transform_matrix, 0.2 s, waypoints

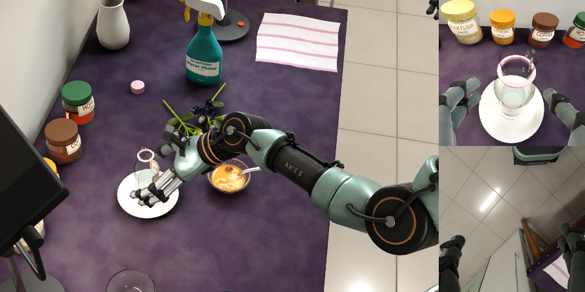R 544 -237 173, 0 0 -100, 0 100 0, 126, tips 0 -75 146, 12 74 147, -12 74 147. L 548 576 72, 52 53 -67, 71 -71 -1, 87, tips 0 53 145, 12 -52 147, -12 -51 147. Camera -157 951 1037, 53 -41 -74, -57 -82 4
right matrix: -1.000 -0.001 -0.002 0.544 -0.001 1.000 -0.002 -0.237 0.002 -0.002 -1.000 0.173; gripper: 0.126; thumb: 0.000 -0.075 0.146; index: 0.012 0.074 0.147; middle: -0.012 0.074 0.147
left matrix: 0.475 0.706 0.524 0.548 0.467 -0.708 0.530 0.576 0.746 -0.007 -0.666 0.072; gripper: 0.087; thumb: 0.000 0.053 0.145; index: 0.012 -0.052 0.147; middle: -0.012 -0.051 0.147

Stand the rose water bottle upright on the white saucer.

right matrix: -1.000 -0.001 -0.001 0.544 -0.001 1.000 -0.001 -0.237 0.001 -0.001 -1.000 0.173
left matrix: 0.475 0.706 0.524 0.546 0.467 -0.708 0.530 0.574 0.746 -0.007 -0.666 0.072; gripper: 0.088; thumb: 0.000 0.054 0.145; middle: -0.012 -0.052 0.147
